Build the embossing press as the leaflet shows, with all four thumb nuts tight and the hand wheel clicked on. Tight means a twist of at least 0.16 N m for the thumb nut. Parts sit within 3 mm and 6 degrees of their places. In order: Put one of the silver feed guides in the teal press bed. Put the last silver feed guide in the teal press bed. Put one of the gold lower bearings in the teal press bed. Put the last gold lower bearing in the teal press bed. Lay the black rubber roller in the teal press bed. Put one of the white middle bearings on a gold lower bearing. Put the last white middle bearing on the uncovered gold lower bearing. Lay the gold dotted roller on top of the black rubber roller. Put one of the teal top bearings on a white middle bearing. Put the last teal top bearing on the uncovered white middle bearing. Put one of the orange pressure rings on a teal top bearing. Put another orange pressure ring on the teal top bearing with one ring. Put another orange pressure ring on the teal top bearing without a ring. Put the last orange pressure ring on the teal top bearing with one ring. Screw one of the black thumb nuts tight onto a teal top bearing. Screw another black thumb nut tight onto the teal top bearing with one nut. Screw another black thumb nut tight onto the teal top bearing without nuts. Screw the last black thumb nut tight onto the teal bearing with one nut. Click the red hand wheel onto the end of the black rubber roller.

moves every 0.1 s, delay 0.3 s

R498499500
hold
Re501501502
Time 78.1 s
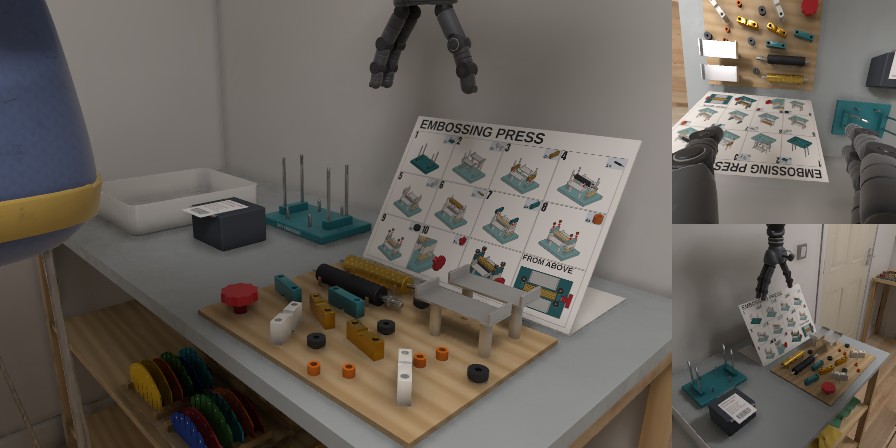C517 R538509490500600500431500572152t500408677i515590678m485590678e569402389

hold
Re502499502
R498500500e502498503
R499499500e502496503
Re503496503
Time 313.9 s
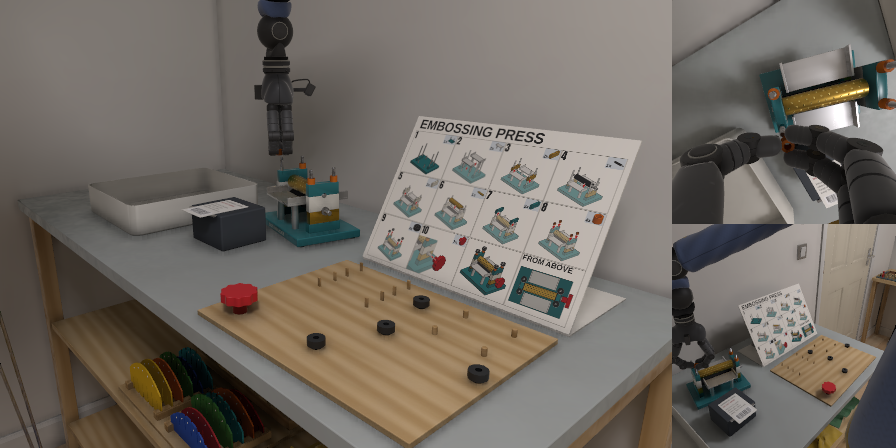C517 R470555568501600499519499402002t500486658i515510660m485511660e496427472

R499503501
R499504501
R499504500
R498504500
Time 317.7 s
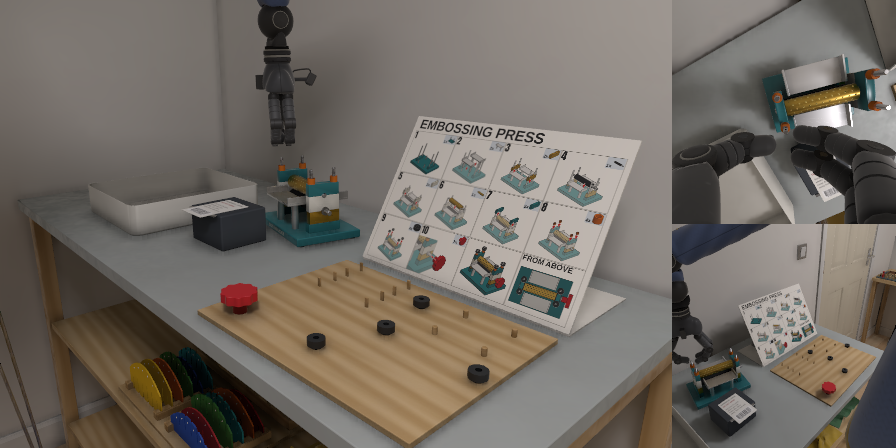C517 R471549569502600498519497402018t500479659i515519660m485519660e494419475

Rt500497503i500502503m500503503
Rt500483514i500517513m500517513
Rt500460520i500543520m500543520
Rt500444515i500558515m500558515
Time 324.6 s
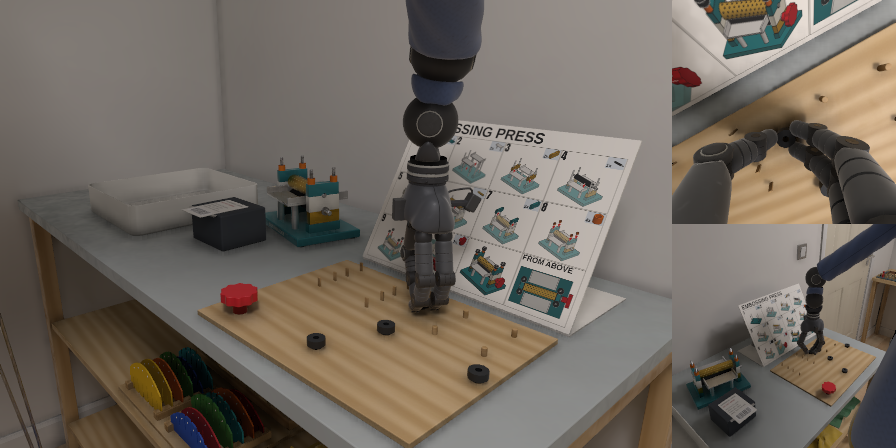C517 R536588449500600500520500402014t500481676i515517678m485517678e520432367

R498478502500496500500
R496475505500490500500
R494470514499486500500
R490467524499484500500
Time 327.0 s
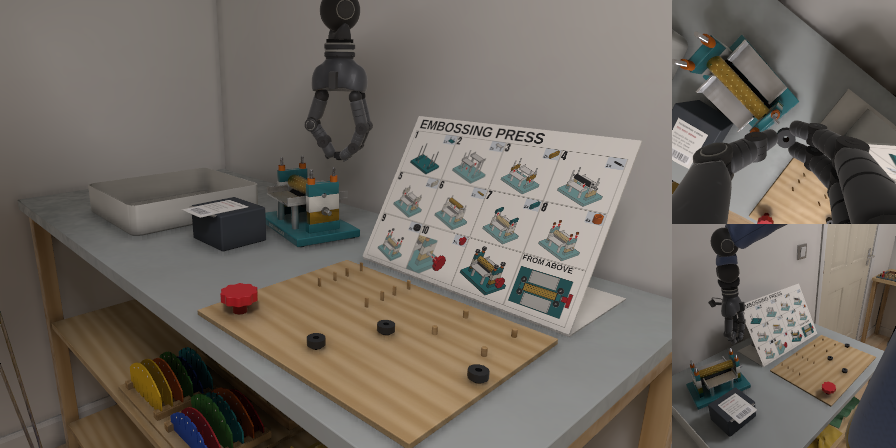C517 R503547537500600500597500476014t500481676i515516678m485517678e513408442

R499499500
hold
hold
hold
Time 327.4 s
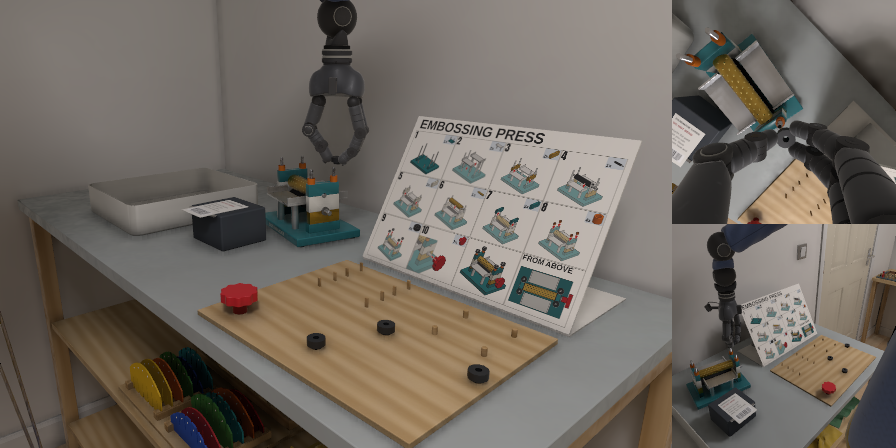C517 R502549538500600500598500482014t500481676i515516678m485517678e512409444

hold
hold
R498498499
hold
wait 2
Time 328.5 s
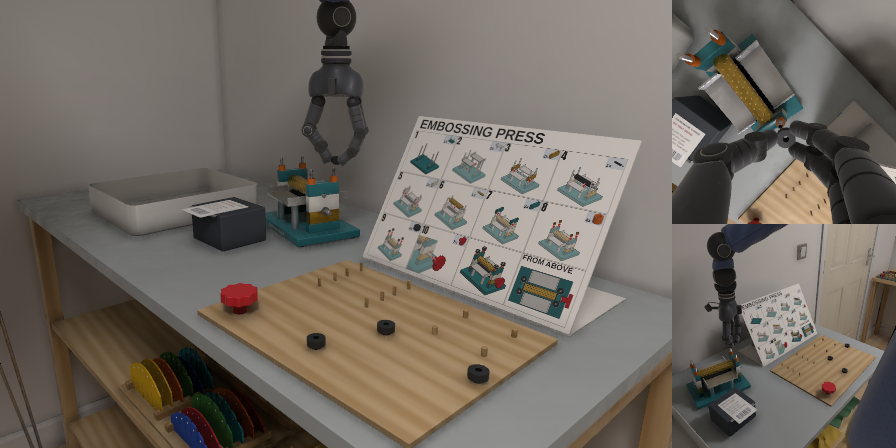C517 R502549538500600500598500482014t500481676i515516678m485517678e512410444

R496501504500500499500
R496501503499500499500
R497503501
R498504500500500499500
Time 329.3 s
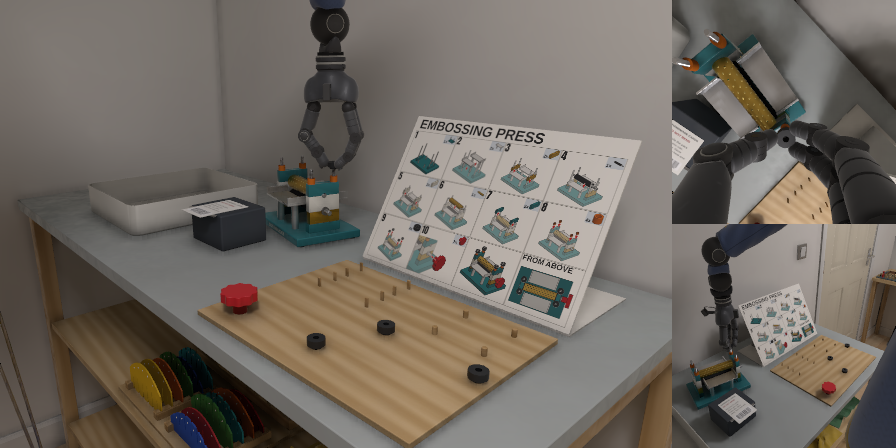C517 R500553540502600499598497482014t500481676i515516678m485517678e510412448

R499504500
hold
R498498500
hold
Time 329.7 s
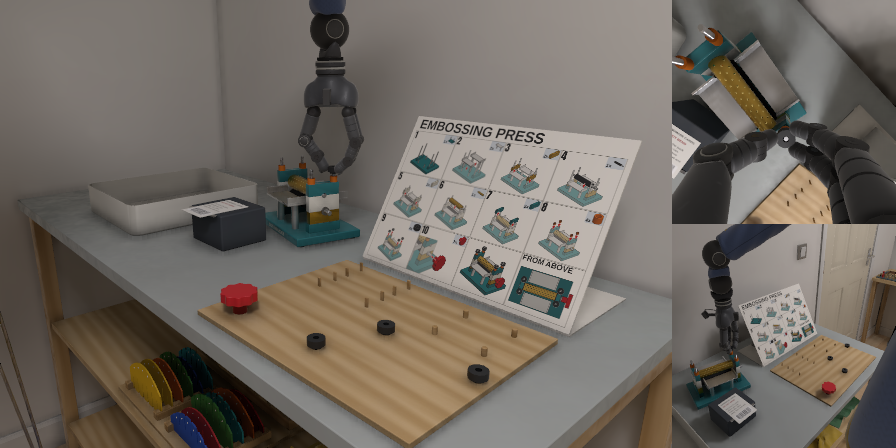C517 R500555540502600499598497482013t500481676i515516678m485517678e510413449

hold
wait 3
R499499501501522501500
R499499501502545502500t500508497i500494498m500492497
R500499500502552502500t500509497i500493498m500491497
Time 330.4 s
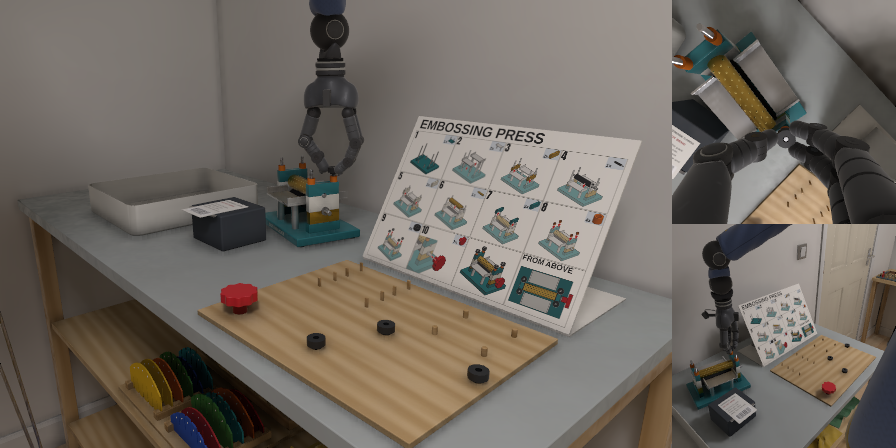C517 R500555540502600499598497482013t500481676i515516678m485517678e510413449

R499499500501551501500
R499499501500550500500
R498499501500550500500
R498499501500549500500
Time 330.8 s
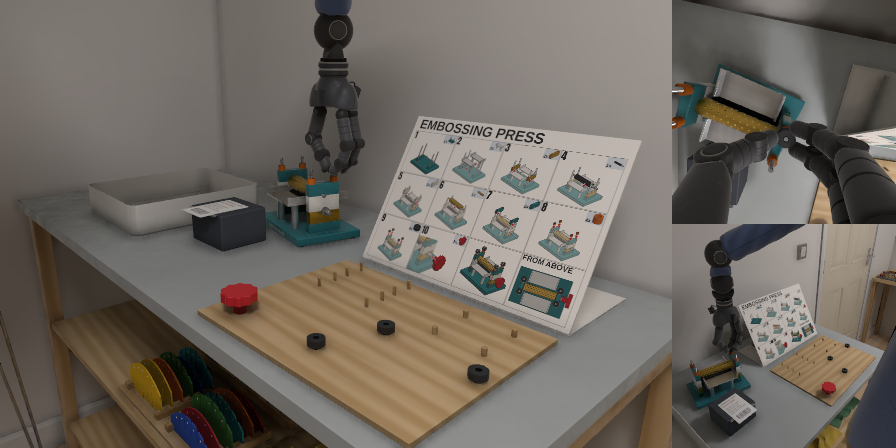C517 R501555541500600501561501421013t500481676i515516678m485516678e513422443

R498499500500548500500e499518498
R498499500500548500500
R498499500500548500500
R498500500500548500500
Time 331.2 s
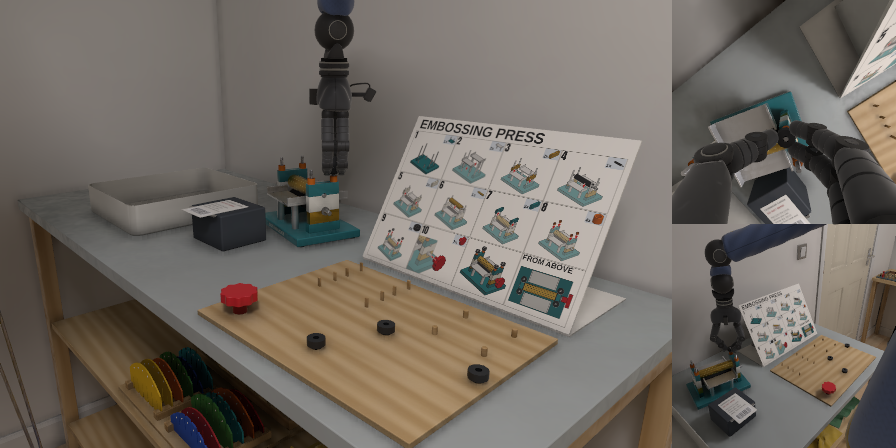C517 R501555541500600501480501402013t500481676i515516678m485516678e513430440

R498499500500548501500e498516500
R498499500500548501500
R497499500499547500500
R497499500499548500500
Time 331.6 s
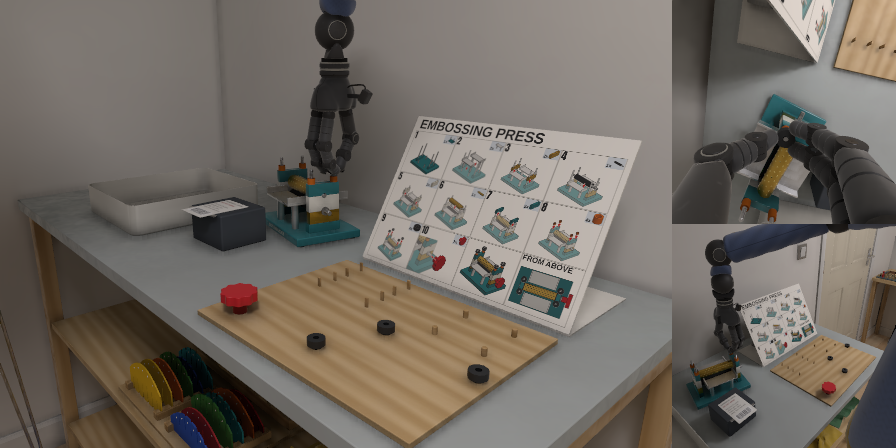C517 R502555540500600501419501442013t500481676i515516678m485516678e513437437

R497499500500548500500
R497499500500548500500e498512498
R497499500500547500500
R497499501500547500500
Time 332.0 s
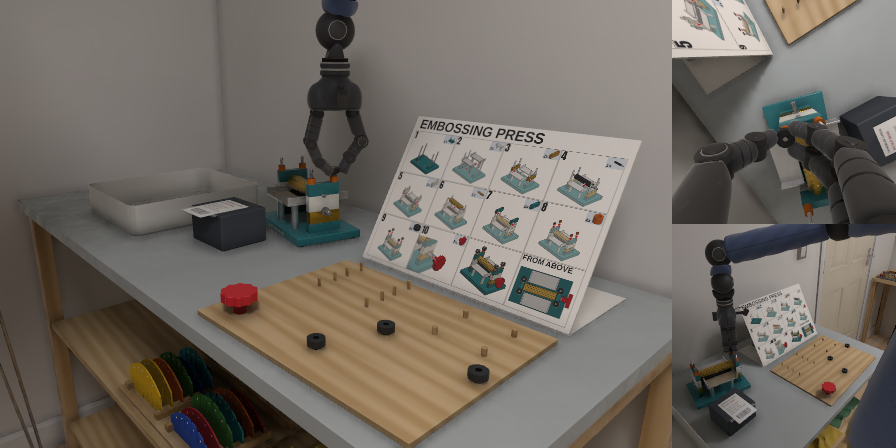C517 R502555540500600501400500503013t500481676i515515678m485516678e512444435

R497499501499548500500
R497499500499548501500
R497499501500547500500
R497500501500547500500e497510500
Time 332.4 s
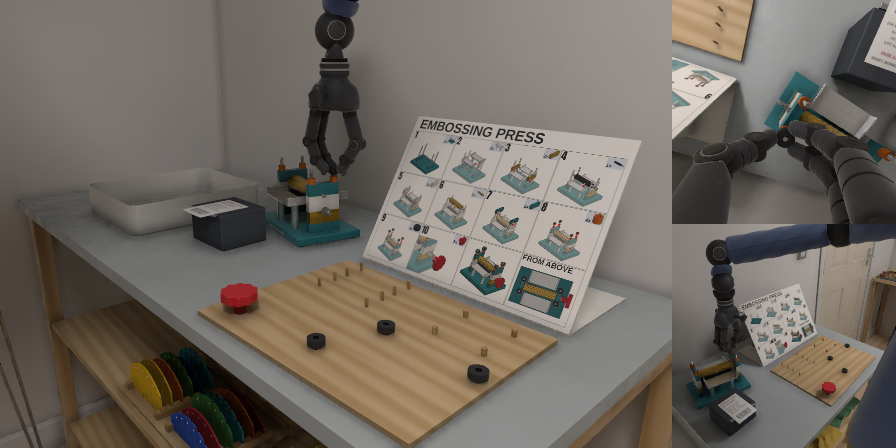C517 R501555540500600500435500576013t500480677i515515678m485516678e511449435

R497499501500547500500e499503500
R497499501500546500500e499502502
R497499501500545500500e499502501
R497499501500546500500e499501501
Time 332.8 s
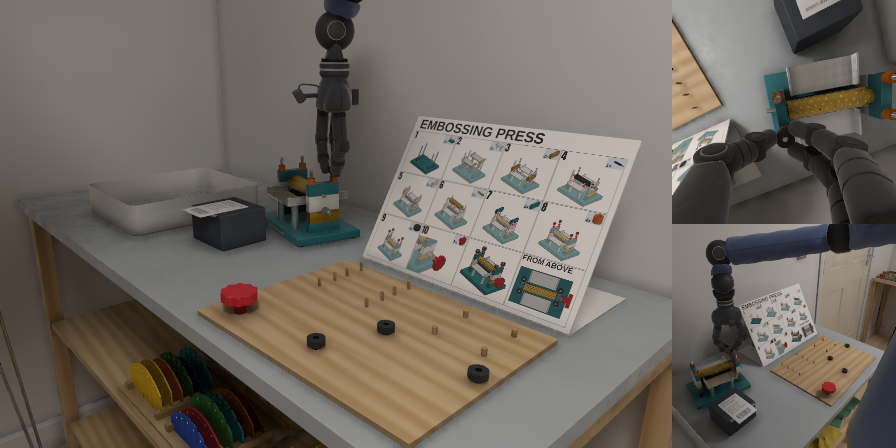C517 R501555540500600501493499600013t500480677i515515678m485516678e510453434

R497499501500546500500e499501502
R497499501500545500500e499502502
R497499501500540500500e499502501
R497499501500522500500
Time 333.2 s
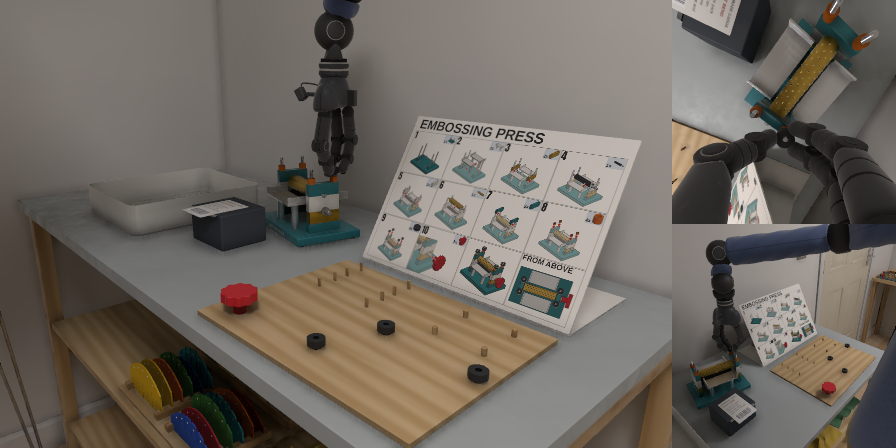C517 R501555540500600501560500580013t500480677i515515678m485516678e510453434

R497499501500506500500
hold
hold
R498498501t500507498i500496499m500496499e501495502
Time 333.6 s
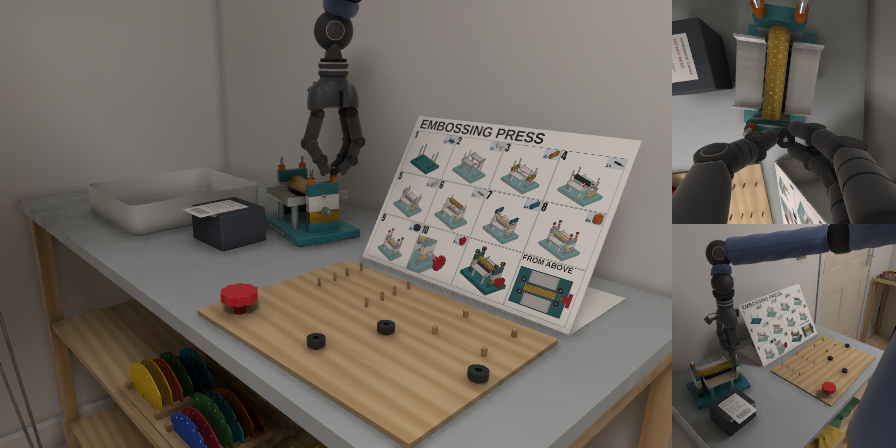C517 R501555540500600501585500552013t500481676i515515678m485516678e510454434

R498497501500496500500t500502500i500499500m500499500e502491503
R498496500500479500500t500499500i500501500m500501500e502490503
R498495500500461500500t500498500i500502500m500502500e503487501
R499496500500453500500t500496499i500503499m500503499e502488503
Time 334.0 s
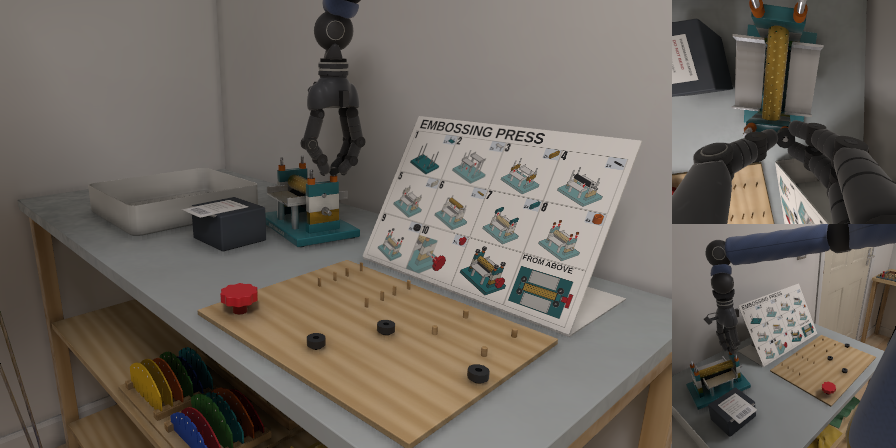C517 R501555540500600500582500558014t500480677i515516678m485517678e510451434

R499497500500451500500i500503499m500503499e502488503
R499498500500452500500
R499498500500452500500i500503500m500502500
R500498500500452500500
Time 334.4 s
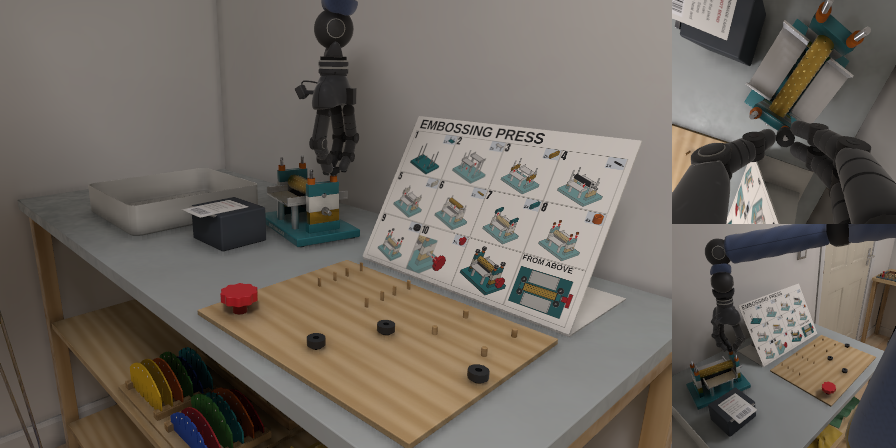C517 R501554540500600500524500597021t500476676i515519677m485520677e512446435

R500499500501452500500e502486503
R499498500501452500500
R499498501500453499500
R499499501500453499500i500501500
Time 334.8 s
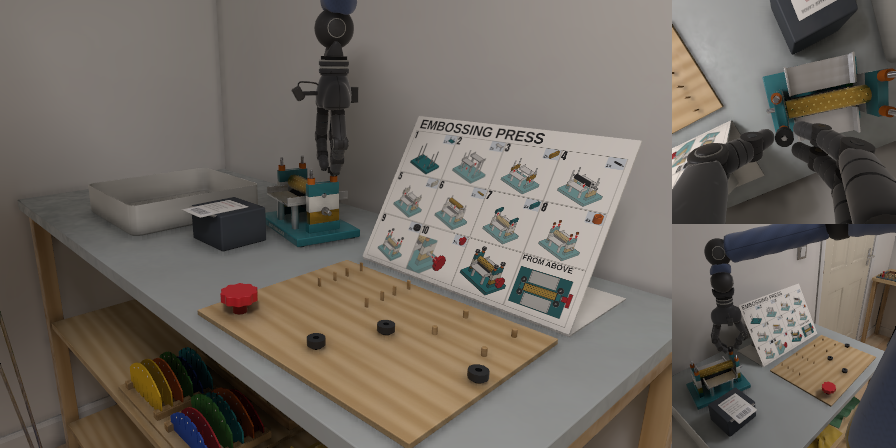C517 R501554540500600500460500592023t500476676i515522678m485522678e513440436

R499498501500452500500m500501500e500485506
R499498500500452500500
R499498501500452500500
R499499500500452500500
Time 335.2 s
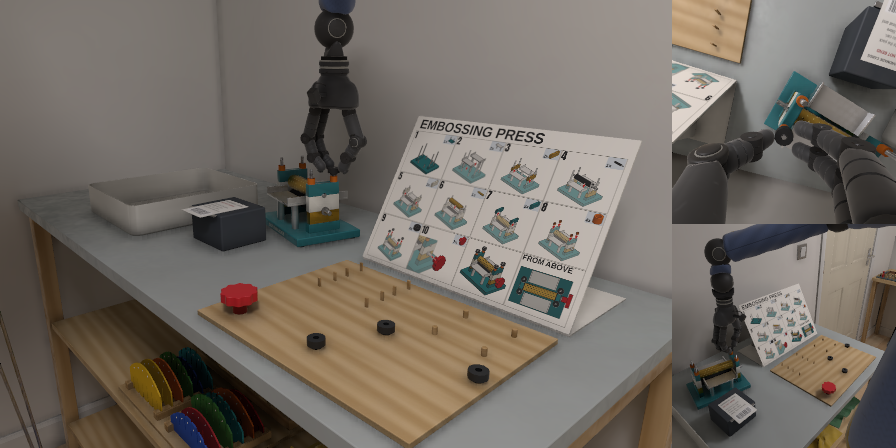C517 R501554540500600500409500541024t500476676i515522678m485522678e513433439

R499498501501453500500e499483507
R499498501501452500500
R498498501501452499500
R497499500500451499500
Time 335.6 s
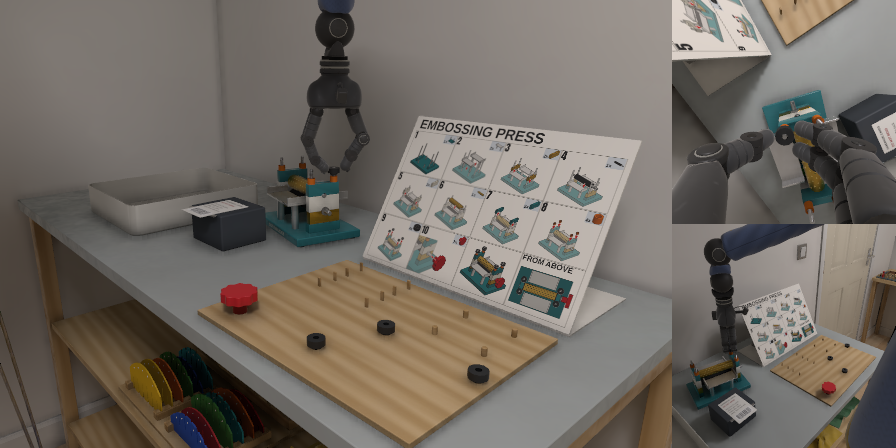C517 R501554540500600501405500468024t500476676i515523678m485522678e513426441

R498498501500450500500
R498498500500450500500e497483510
R498498500500450500500
R498498500501450500500
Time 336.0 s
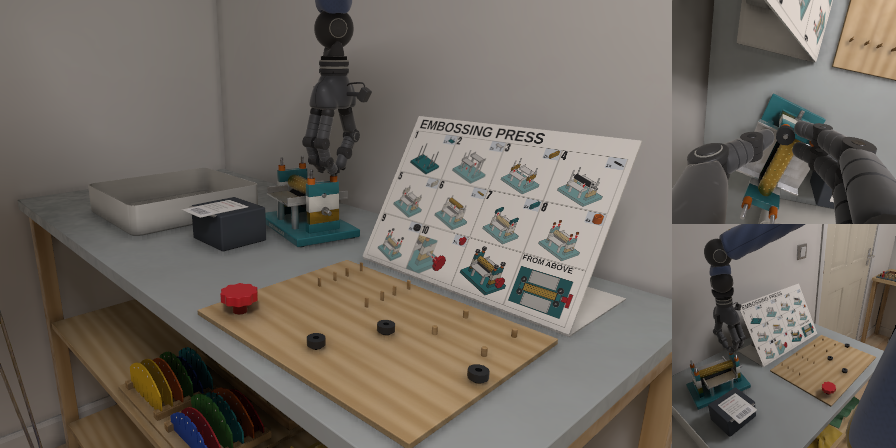C517 R501554541500600501454501411024t500476676i515523678m485522678e512418444

R498498500501450500500e494480512
R498498499500450499500
R498498500500450499500
R498499500500451500500
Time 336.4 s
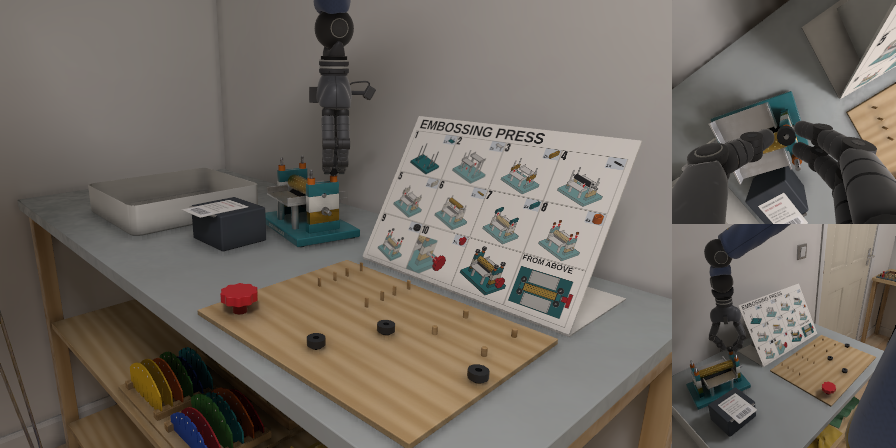C517 R501554541500600501538501408024t500476676i515523678m485522678e510409449

R498498500500450500500
R498498499501449500500
R499498499501451500500
R499498499500468500500e491488513
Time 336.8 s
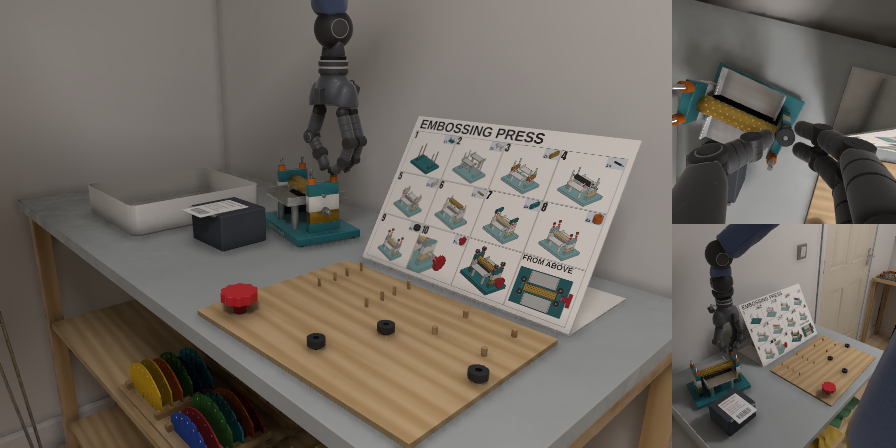C517 R500554541500600501592500461024t500476676i515523678m485522678e507400455

R498498500500489500500
R498499500500498500500
R499498500
R499499500t500502500i500497500m500498500
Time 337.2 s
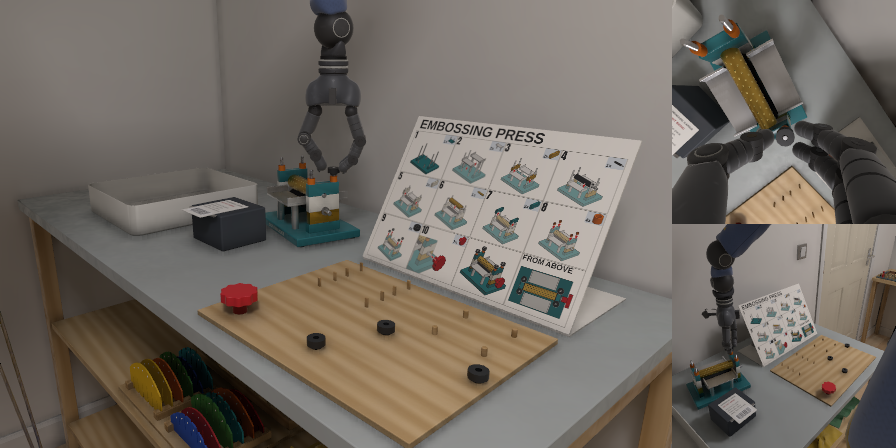C517 R500554540500600501600500499024t500476676i515523678m485522678e504393458

R498501500t500504500i500496500m500496500e502509499
R498504500500501500500i500496500e504515497
R499504500500505500500t500504500i500496500m500496500e506519494
R499501501500512500500t500504500i500496500m500496500e507518491
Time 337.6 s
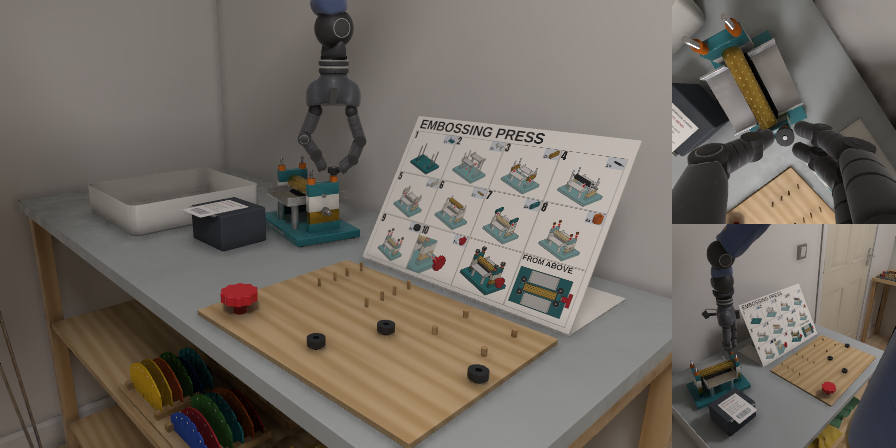C517 R500555540500600501600500499019t500478676i515520678m485520678e504394458

R499499501500527500500t500499500i500496500m500501500
R499499501500543500500t500499500i500496500
R499499501500550500500t500503499i500499499m500497499
R498500500499551500500t500508498i500498499m500493499
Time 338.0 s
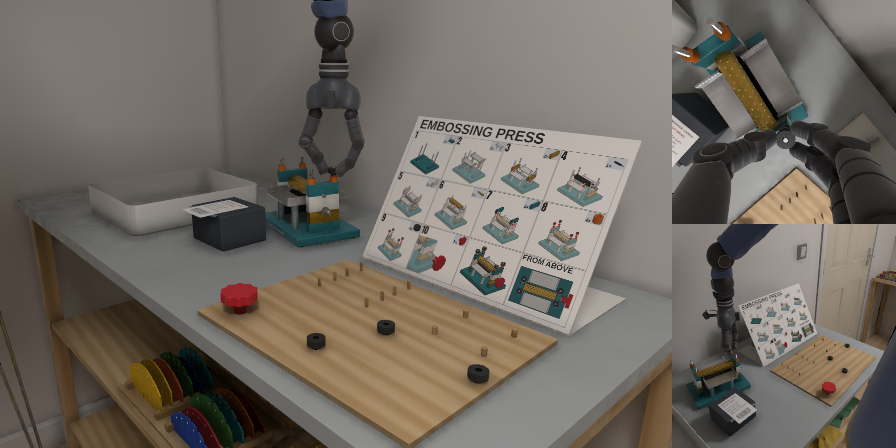C517 R500556540499600501597501477016t500480677i515517678m485518678e507401454

R498500500499550500500t500511496i500494497m500491497
R498499500500550500500
R498499500500551500500e504523491
R498499500500551500500t500509497m500493498
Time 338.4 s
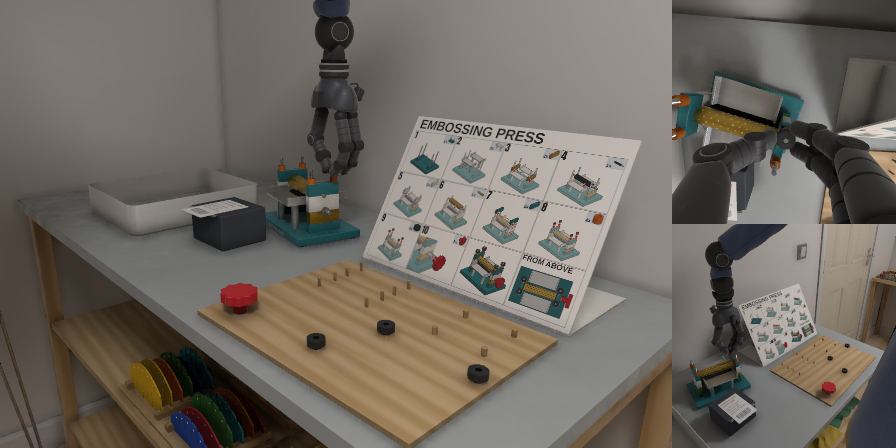C517 R501556541500600501545501411014t500481676i515516677m485518678e510411448

R498499500499550500500
R498499500499546500500e500515497
R498499500500542500500e500509499
R497499500500542500500
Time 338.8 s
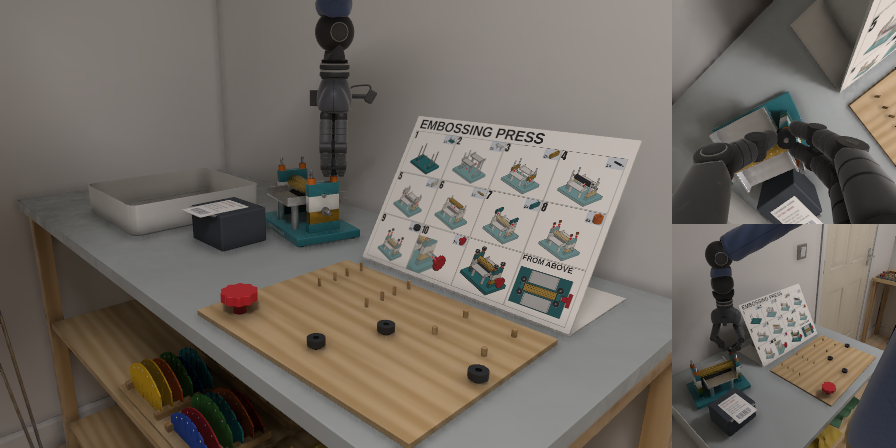C517 R501556541500600501478501403014t500481676i515515677m485518678e512420444

R497499500500546500500
R497499500500548500500e500518496
R497499500500548500500
R497499501500548501500
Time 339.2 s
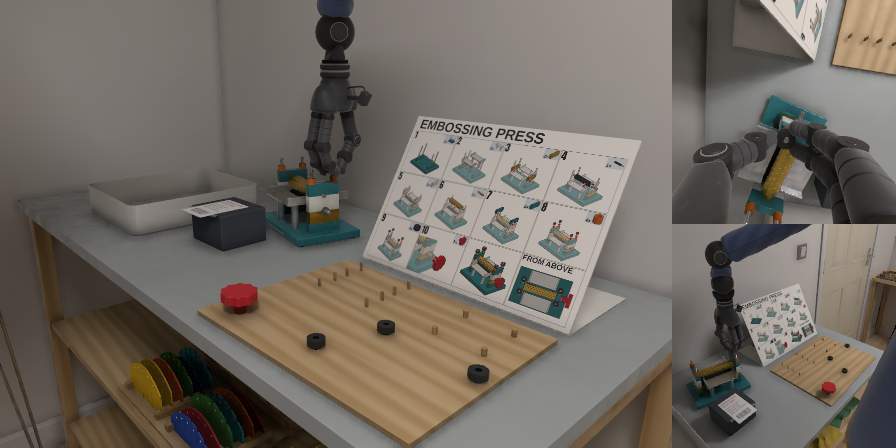C517 R502556540500600501416501446014t500480676i515515677m485518678e513426441

R497500501500548501500
R497499501499548500500e498516498
R497499501499548500500
R497499501500548500500
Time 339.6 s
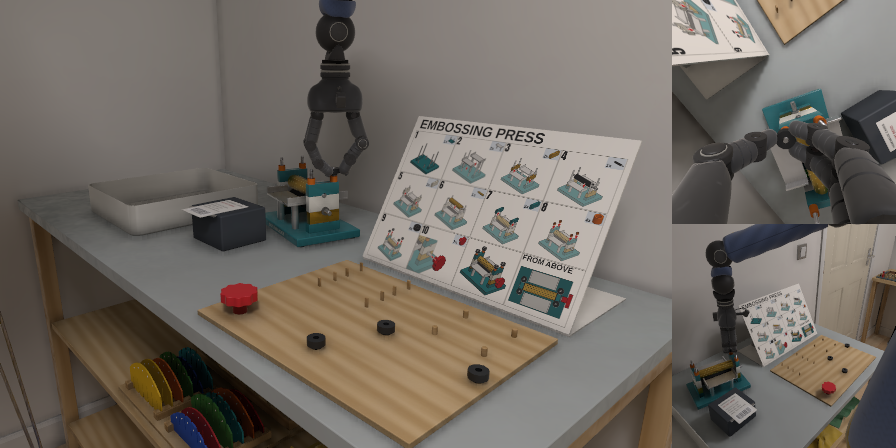C517 R502556540500600501400500509014t500480676i515515677m485517678e513433438

R497499501500548500500
R497499501500548500500e497515500
R497500501500549500500
R497499502500549500500
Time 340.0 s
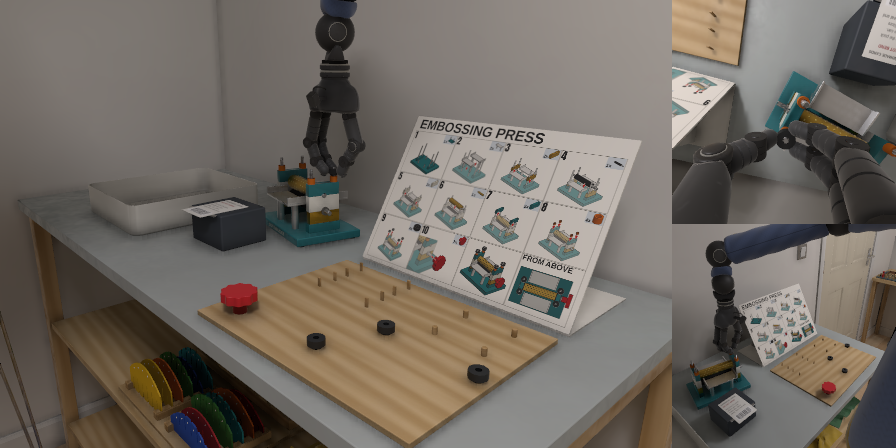C517 R501556539500600500433500574014t500480676i515515677m485517678e512440436

R497499502500548500500e497514500
R497499502500548500500
R498499501500547500500
R498500501500546500500
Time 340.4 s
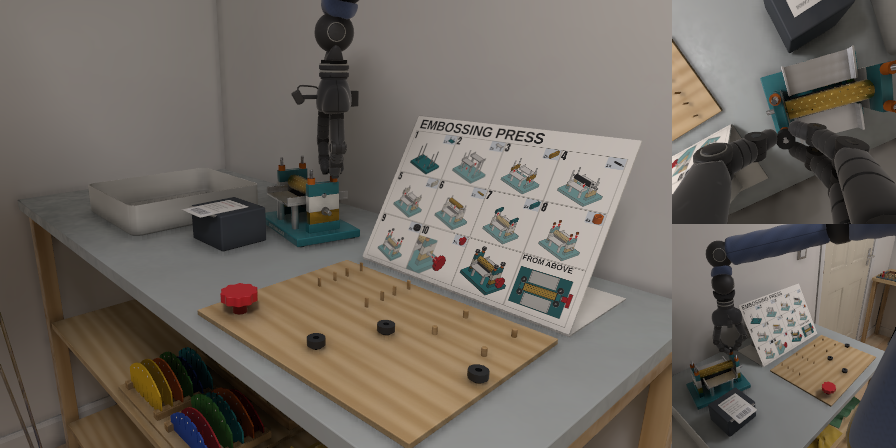C517 R501556539500600500502500600014t500480676i515515677m485517678e512446435

R498499502500546500500e497510500
R498499501500545500500
R498499501500530500500
R498499501500511500500
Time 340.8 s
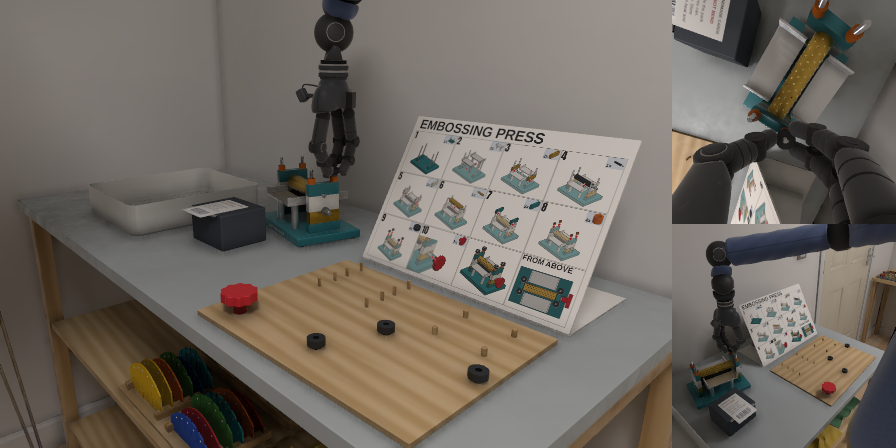C517 R501556540500600501568500574014t500480676i515515677m485517678e510452434

Ri500496499m500493497
hold
R498499500500500500500t500508497m500494498
R498498500t500503499i500498499m500497499e501495502
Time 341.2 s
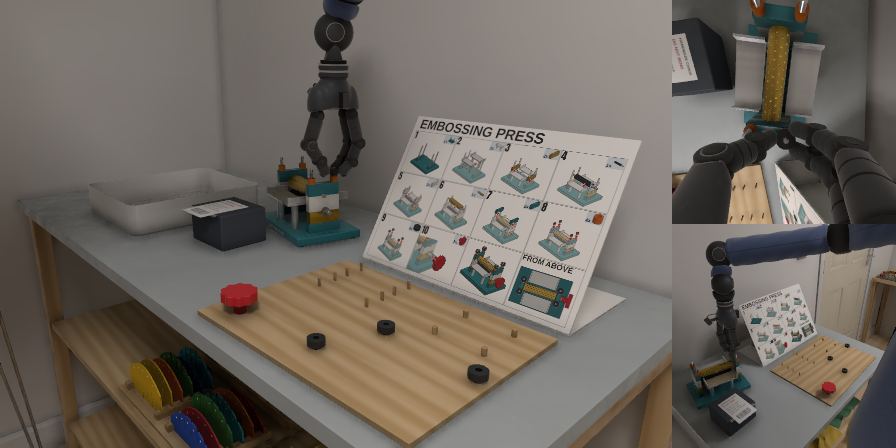C517 R501556540500600501585500553014t500481676i515515677m485518678e510454434

R499497501500499500500t500499500i500500499m500500501e502490503
R499495501500484500500t500498500i500502500m500502500e504481503
R499494500500465500500t500497500i500503500m500503500e504479504
R499494499500457499500i500503500e501492502
R499497499500457500500t500498500m500502500
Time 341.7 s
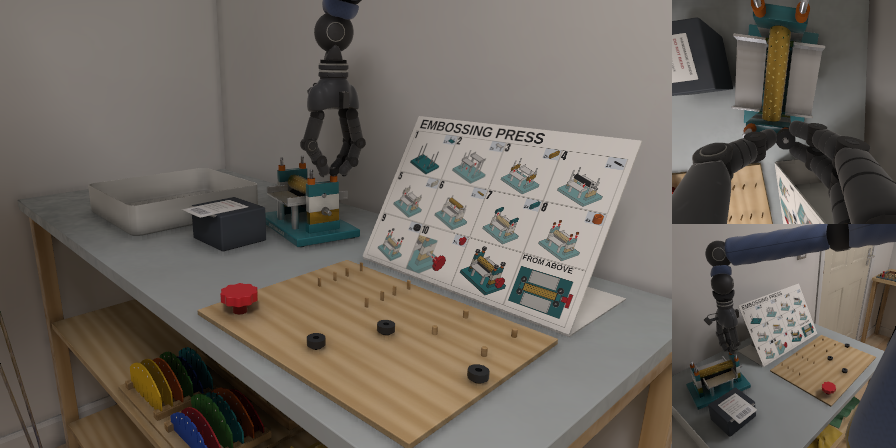C517 R501555540500600501574500567017t500478677i515517677m485519678e511449435

R499498500500457500500i500503500
R500498500500455500500m500501500
R500499500500454500500i500502501
R499499500501453500500i500502501e502487504
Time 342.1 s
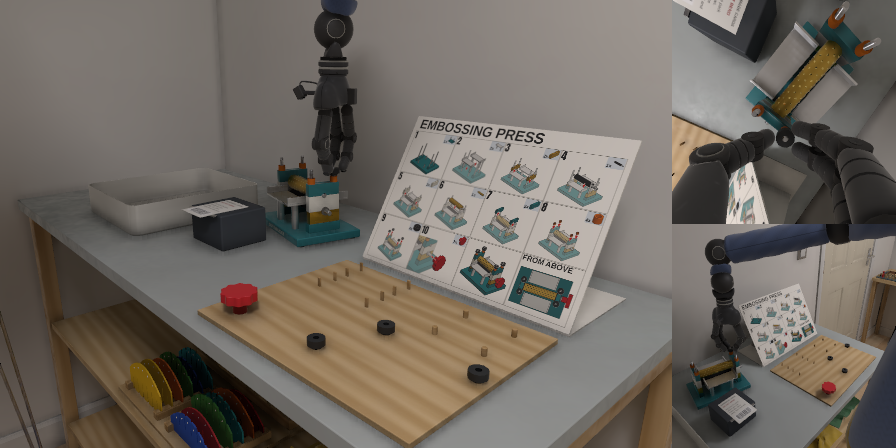C517 R501554540500600500516500599022t500476677i515520677m485522678e512444436

R499498500501452500500
R499497501500452499500
R499498501500452499500
R499499501500452500500e500486505
